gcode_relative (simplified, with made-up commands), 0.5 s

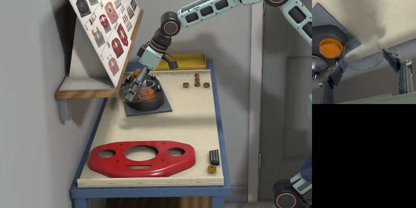R 736 14 122, 50 -8 -86, 17 98 0, 103. Base. Camera 524 1719 809, 7 -91 -40, -100 -6 -5

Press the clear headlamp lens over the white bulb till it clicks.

G91 G1 X-9.5 Y-118.8 Z14.4 A0.0 B0.0 C0.0 S92.4
